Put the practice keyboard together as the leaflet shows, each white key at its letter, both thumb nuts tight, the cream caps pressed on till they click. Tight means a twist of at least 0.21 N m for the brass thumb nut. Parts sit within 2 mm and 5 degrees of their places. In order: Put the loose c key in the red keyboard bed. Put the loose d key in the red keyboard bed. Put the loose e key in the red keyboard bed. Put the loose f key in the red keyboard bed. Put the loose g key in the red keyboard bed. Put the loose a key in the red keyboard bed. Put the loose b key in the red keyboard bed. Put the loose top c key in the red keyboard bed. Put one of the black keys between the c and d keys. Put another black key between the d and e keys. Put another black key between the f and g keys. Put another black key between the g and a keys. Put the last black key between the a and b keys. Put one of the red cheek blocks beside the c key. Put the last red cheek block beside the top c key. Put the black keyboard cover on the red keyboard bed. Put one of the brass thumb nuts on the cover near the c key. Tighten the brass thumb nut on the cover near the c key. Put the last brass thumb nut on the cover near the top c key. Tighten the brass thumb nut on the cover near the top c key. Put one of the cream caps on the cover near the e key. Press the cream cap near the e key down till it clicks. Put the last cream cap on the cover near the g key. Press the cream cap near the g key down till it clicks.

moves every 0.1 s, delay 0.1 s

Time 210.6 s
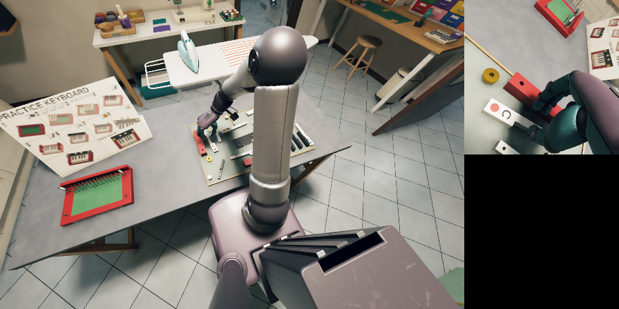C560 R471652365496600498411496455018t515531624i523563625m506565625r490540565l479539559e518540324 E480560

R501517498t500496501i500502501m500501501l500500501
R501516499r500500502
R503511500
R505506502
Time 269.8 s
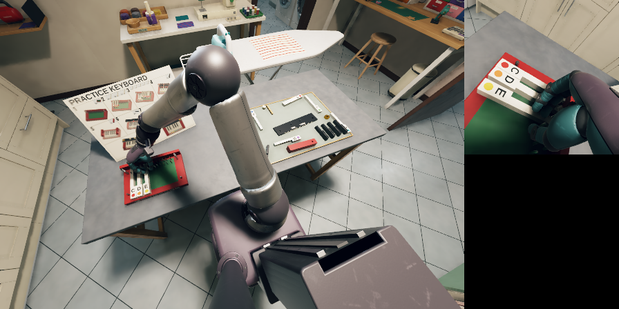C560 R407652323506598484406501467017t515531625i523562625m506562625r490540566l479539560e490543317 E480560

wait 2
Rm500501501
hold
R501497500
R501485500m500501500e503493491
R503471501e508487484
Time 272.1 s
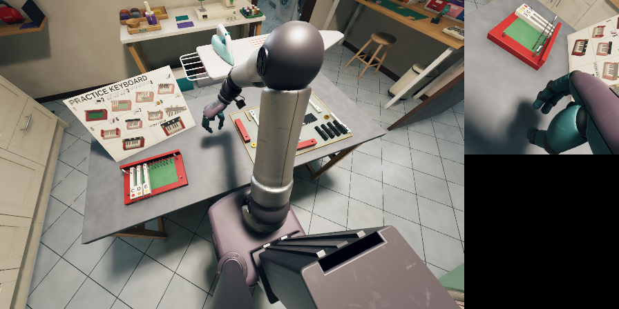C560 R482638369500600491405497468027t515526625i523567625m506568626r490540566l479539560e522536317 E480560

R578500546
R578500547503500501500e524523531
R578501546502500501500e525527532
R578501547502500501500
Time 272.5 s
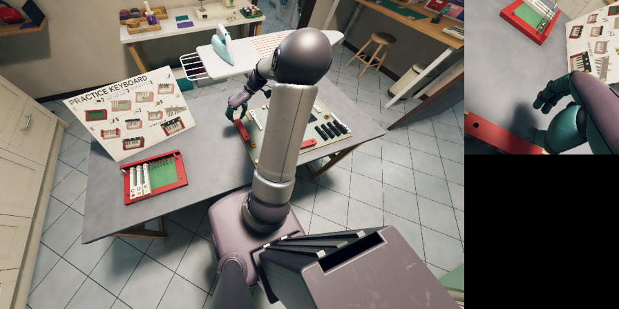C560 R511638386498600494405496468027t515526625i523567625m506568626r490540566l479539560e532544328 E480560

R578501546502500501500
R576500545503500501500
R565500538
R552500530502500501500
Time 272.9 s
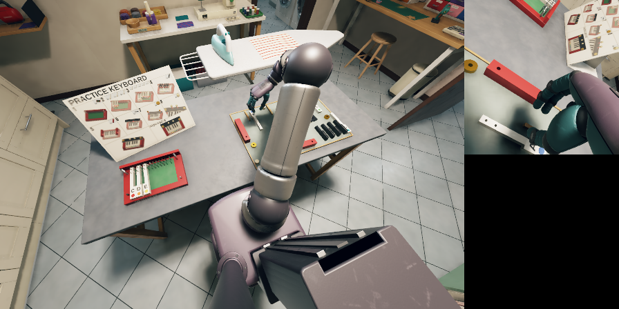C560 R534639400496600496406495467027t515526625i523567625m506568626r490540566l479539560e541553336 E480560

R532500518
hold
hold
hold
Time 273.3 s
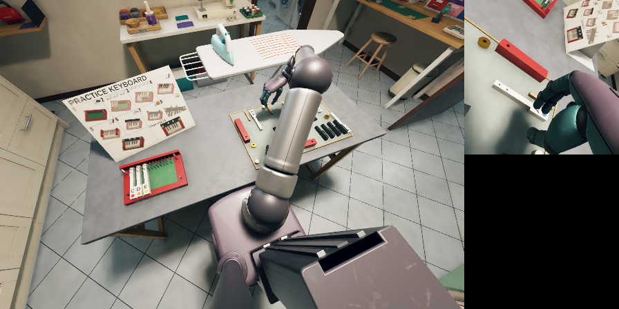C560 R547639407495600498406495467027t515526625i523567625m506568626r490540566l479539560e548562342 E480560

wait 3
R499499499
R498499499
hold
hold
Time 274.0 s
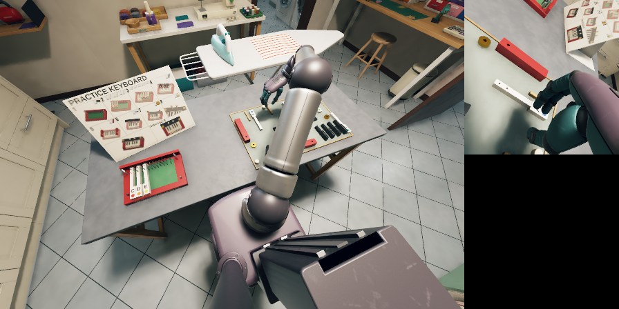C560 R547639408495600498406495467027t515526625i523567625m506568626r490540566l479539560e548562342 E480560

hold
hold
B500497500
B500489500
B500477500
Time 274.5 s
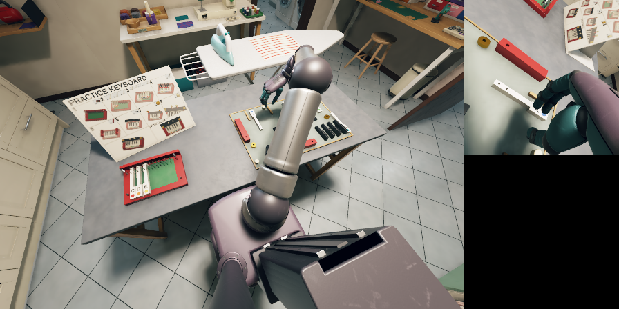C560 R547639408496600498406495467027t515526625i523567625m506568626r490540566l479539560e548562342 E480560

B500464500
B500453500
B500445500
B500439500
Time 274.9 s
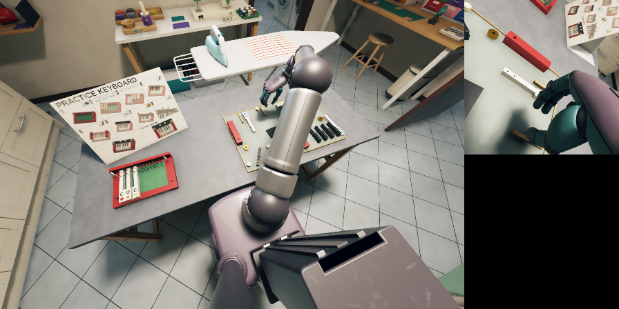C560 R547638408496600498406495467027t515526625i523567625m506568626r490540566l479539560e548562342 E480560

B500434500
B500432500
B500433500
B500436500
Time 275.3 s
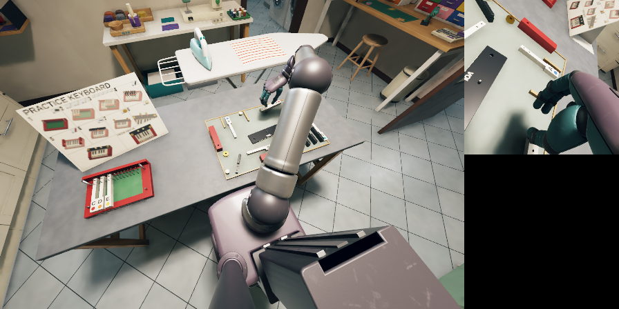C560 R547639408495600498406495467027t515526625i523567625m506568626r490540566l479539560e551562343 E480560

B500441500
B500449500
B500459500
B500470500
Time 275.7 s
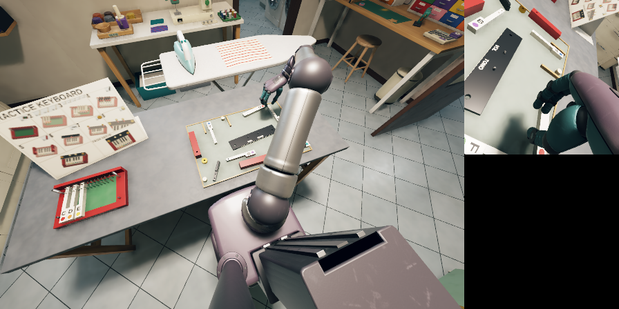C560 R547639407495600498406495467027t515526625i523567625m506568626r490540566l479539560e548562343 E480560

B499481500
hold
hold
hold
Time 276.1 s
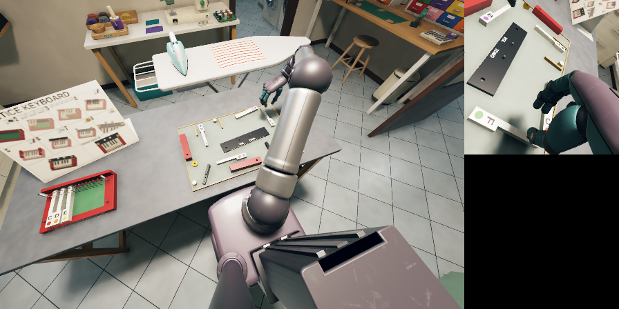C560 R546639407495600498406495467027t515526625i523567625m506568626r490540566l479539560e546562342 E480560

hold
hold
hold
hold
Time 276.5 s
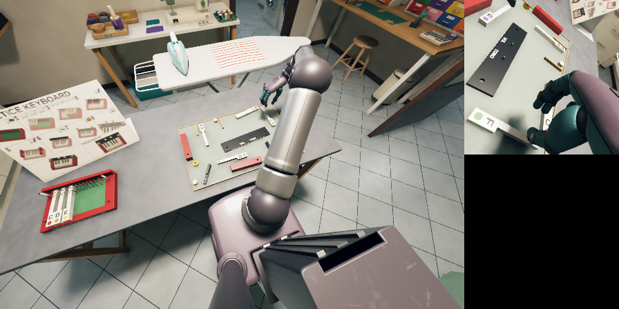C560 R547639408495600498406495467027t515526625i523567625m506568626r490540566l479539560e547562342 E480560

hold
E511500
E534500
E556500
E564500
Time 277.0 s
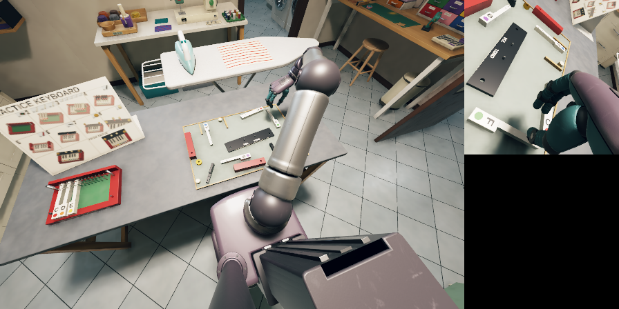C560 R559639404495600498404495474027t515526625i523567625m506568626r490540566l479539560e555562338 E484560

E550500
hold
hold
hold
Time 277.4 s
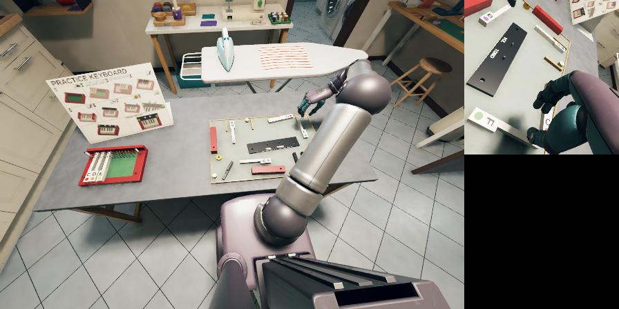C560 R591639388495600499400495494027t515526625i523567625m506568626r490540566l479539560e574562325 E495560

hold
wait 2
R500511500
R501522501
R502534502
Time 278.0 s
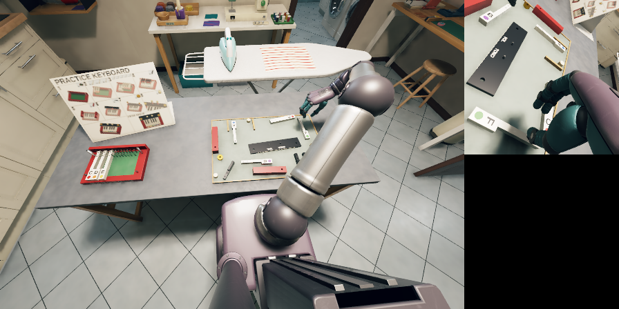C560 R592641387495600499400495494027t515526625i523567625m506568626r490540566l479539560e575563325 E496560

R502537502501500499500
R501534501
R500529500
R500525499
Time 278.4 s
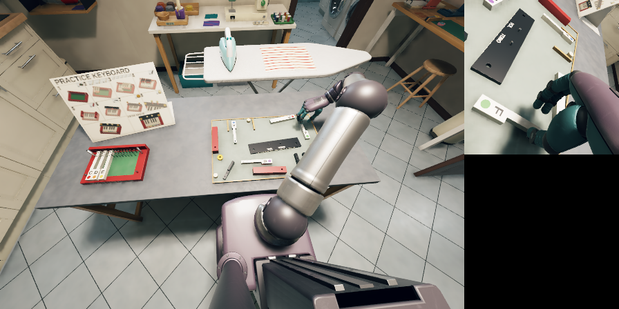C560 R593653388496600500400496494027t515526625i523567625m506568626r490540566l479539560e577568327 E496560

R500523499t500507500i500495500m500494500
R500516499
R499509499t500507500i500495500m500494500
Rt500506500i500495500m500494500
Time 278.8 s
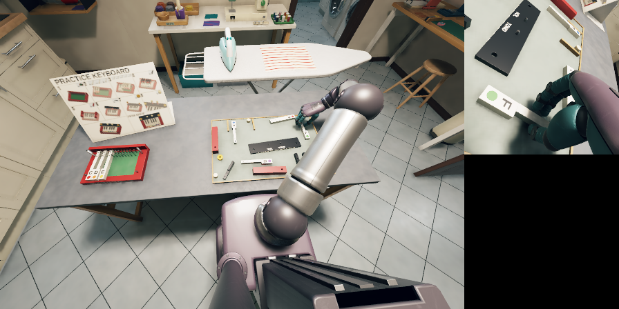C560 R593659388496600500400496494016t515531625i523563626m506563626r490540566l479539560e578570328 E496560

Rt500503499i500498499m500498499
Rt501511496i499494498m500494497r500501498l500500498
Rt501514495i499494498m499493497r500500497l500500497
Rt501516495i499492498m499492497
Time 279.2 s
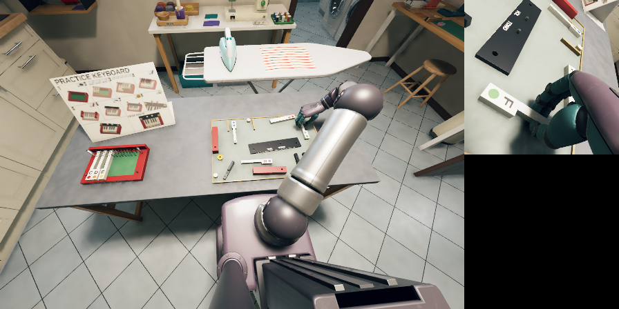C560 R593660388496600500400496494009t516536624i523560625m507559625r490540565l479539559e578570328 E496560

R500499499t501519493i499490497m499491496r500500497l501500497
Rr500500497
R500497499t501517494i499491497r500500497l501501498
R500487499t501515495i499492498m500492497r500500497l500500498
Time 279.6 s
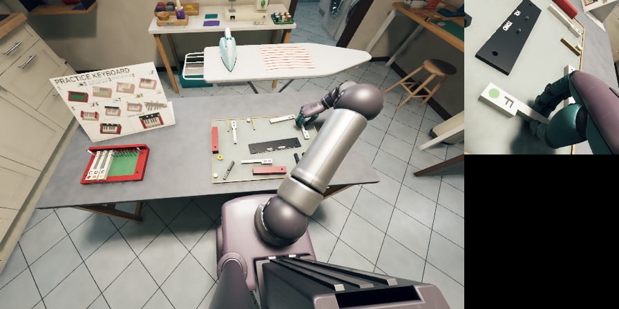C560 R593660388496600500400496494007t515536624i524559625m506559625r491540561l479539555e578570328 E496560

R500475499t501514495i499493497m500493497l500500498
R500466499t501513495r500501497l500500498
R499464499t501512496i499494498m499494498l500501498
R499473499i499495499r499501498
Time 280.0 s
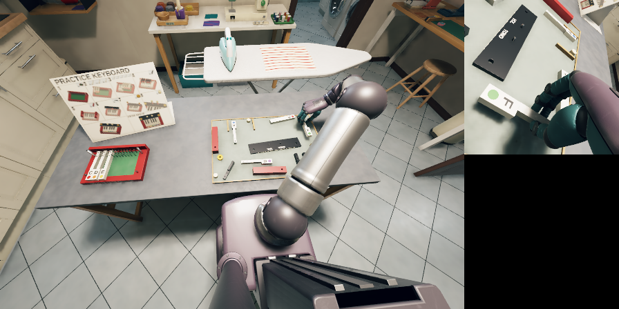C560 R593651388496600500400496494008t515536624i524558625m506559625r491541558l479540552e577567326 E496560

R499485499r499501499l500501499
Ri498494498l500501499
hold
Rt501510497m500495498r500502499l500501499
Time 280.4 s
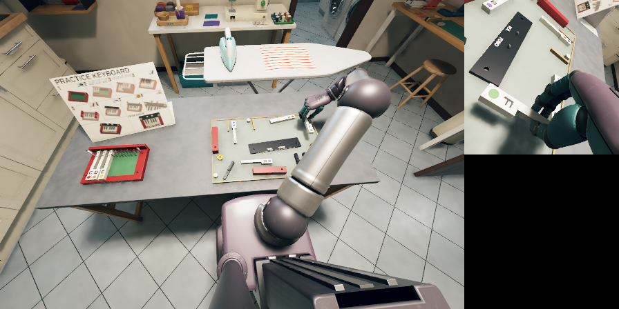C560 R593647388496600500400496494008t515536624i523559625m506559625r490541557l478541551e577565326 E496560

Ri500495498
hold
R497499499
R485497496
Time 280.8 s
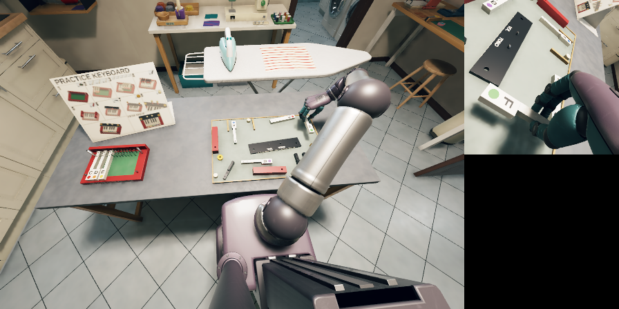C560 R593647388496600500400496494008t515536624i524559625m506559625r490543556l478542551e577565326 E496560

R469495492e482480495
R447491487e471467489
R429489482499500500500e463459484
R418487479e461457479
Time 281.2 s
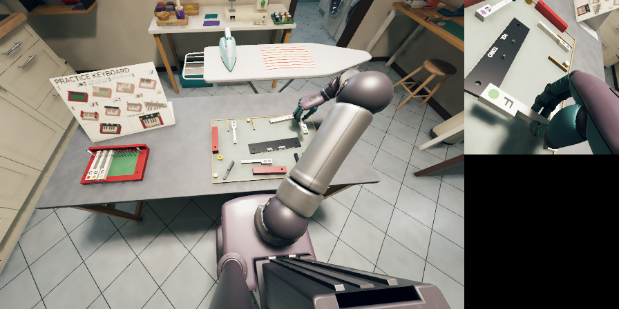C560 R582645386496600500400496494008t515536624i524559625m506559625r490543556l478542551e572560324 E496560

R414487478e460460477
R413487478
R413488478499499501500
R413489478
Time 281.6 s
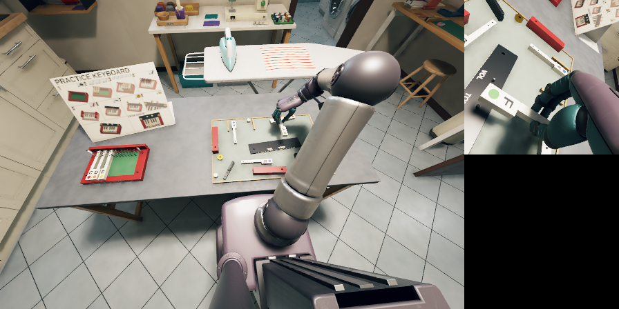C560 R554642380496600499400496494008t515536624i524559625m506559625r490543556l478542551e559546317 E496560

R414490477
R413491477
R413492477
R414493478
